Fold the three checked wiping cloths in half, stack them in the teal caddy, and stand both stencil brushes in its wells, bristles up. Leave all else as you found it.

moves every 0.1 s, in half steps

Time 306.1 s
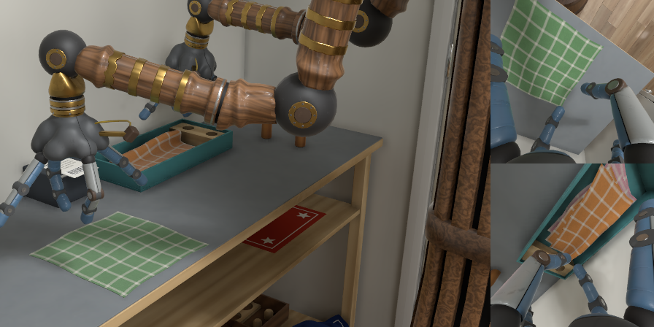C522 R464648704480597516423474559013t500483678i643500660m500516679r354500657e568576640 L427649552502600497567496426053t500537679i646500657m500463679r354500658e528594541

R482498448499502499500t500491500m500509500
R474498425496502496500t500486500m500514500
R468498410496502496500t500483500m500517500
R467498405496504496500
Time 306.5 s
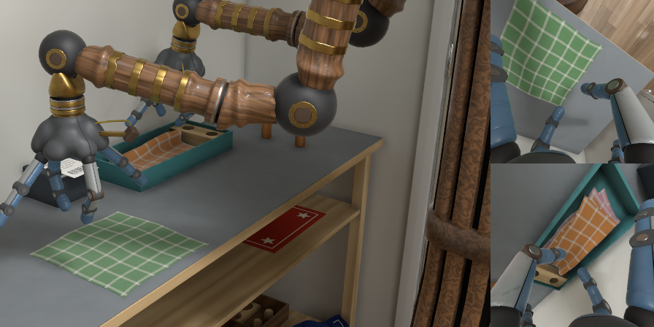C522 R457648686483598514424478561044t500467678i643500660m500531678r354500657e566575635 L427649552502600497567496426053t500537679i646500657m500463679r354500658e528594541

R468498404496504496500
R470500405495502494500
R471500404495502494500
R474498401494504497500
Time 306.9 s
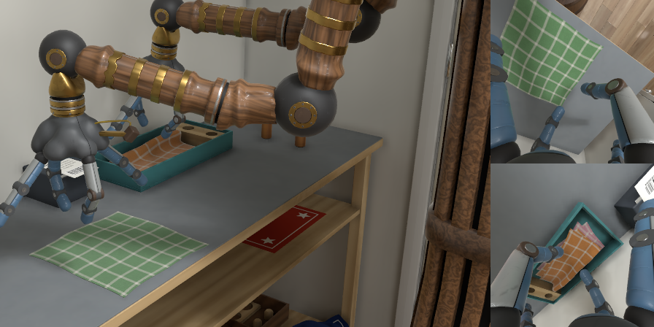C522 R450648665487599511424483563053t500463678i643500660m500536678r354500657e560572629 L427649552502600497567496426053t500537679i646500657m500463679r354500658e528594541

R481498400493504495500
R487498400495502494500
R491498399495502494500
R499500400493504495500e480486458
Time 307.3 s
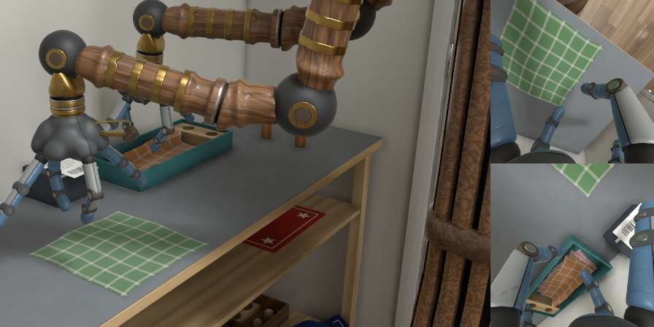C522 R447648645491599508425488565053t500463678i643500660m500536678r354500657e556569622 L427649552502600497567496426053t500537679i646500657m500463679r354500658e528594541

R502498400493504495500e485486460
R509498398493504493500e489488464
R518498402493504493500e493492466
R523500402493504493500
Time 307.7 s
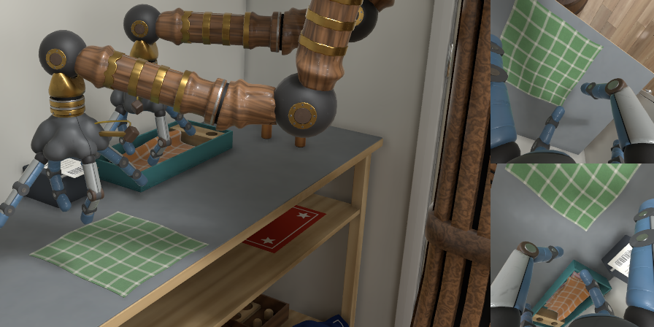C522 R448648620496600503428495569053t500463678i643500660m500536678r354500657e555568612 L427649552502600497567496426053t500537679i646500657m500463679r354500658e528594541

R528500403493504493500
R532500405492504494500
R536500409492504494500
R531500425495504494500
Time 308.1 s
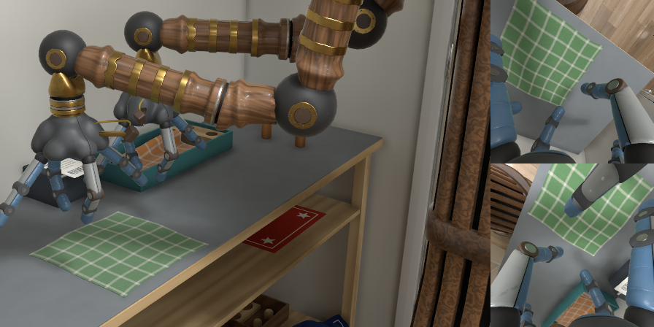C522 R454649602500600499430501571053t500463678i643500660m500536678r354500657e558570605 L427649552502600497567496426053t500537679i646500657m500463679r354500658e528594541

R525498444496502496500
R515498469
hold
R504498502499500499500
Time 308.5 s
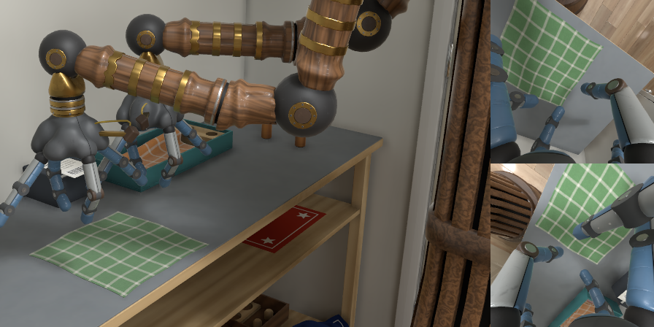C522 R457649594502600498431503572053t500463678i643500660m500536678r354500657e560570602 L427649552502600497567496426053t500537679i646500657m500463679r354500658e528594541

hold
R503498500
hold
R504502499 L504500499
R509518495 L516518499
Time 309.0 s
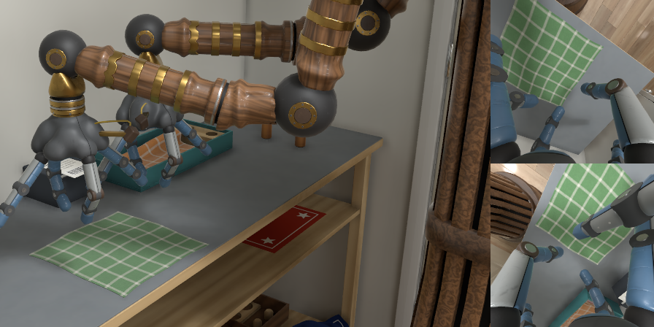C522 R457649594503600497431504572053t500463678i643500660m500536678r354500657e560570602 L427649552502600497567496426053t500537679i646500657m500463679r354500658e528594541

R515538489500498500500 L526538498500498500500
R512558492 L520556498
R506570497 L510568499
R503570500 L503570500
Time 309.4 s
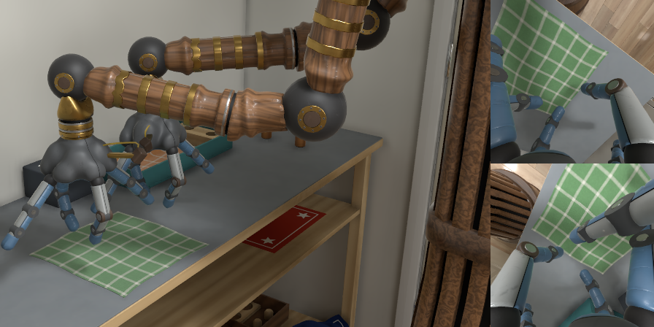C522 R459662592504600497430504571053t500463678i643500660m500536678r354500657e558569603 L430661551503600497568496427053t500537679i646500657m500463679r354500658e532594538

R501562501 L501564501
R501546501 L503546500
R503530500 L504530499
R504520499 L504522499
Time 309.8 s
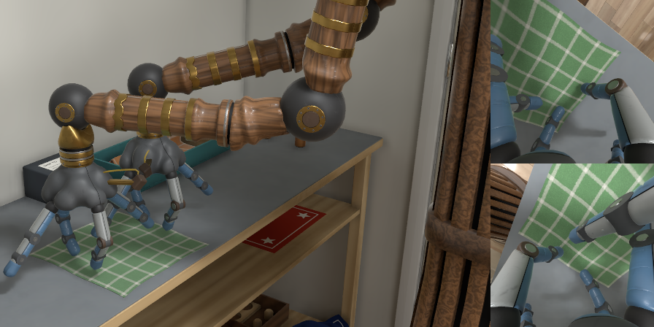C522 R459673592504600497430505571053t500463678i643500660m500536678r354500657e554566604 L430673551503600497568496427053t500537679i646500657m500463679r354500658e532594538

R506518500 L503518500
hold
R503500500 L501500501
Rm500501501 L503500500
Rm500502501
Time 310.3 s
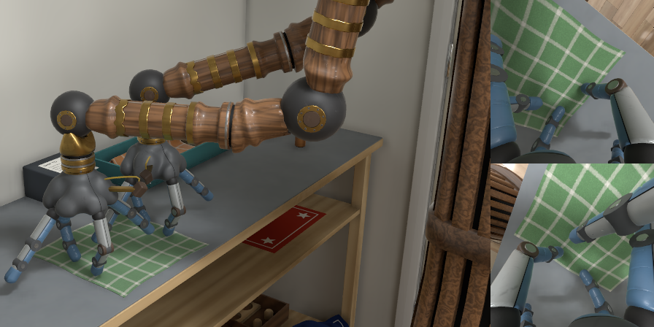C522 R459675592503600497430504571053t500463678i643500660m500535678r354500657e553565604 L430675551502600497568496427053t500537679i646500657m500464678r354500658e532594538

Rt500502500i503500497m500500501 Lt500497500m500502501
R510500496t500504501m500497501 L509500495t500495500m500504501
R517500492 L516500491t500495500m500504500
R520502489t500505500i503500497m501500500 L519502488t500495500m500501500
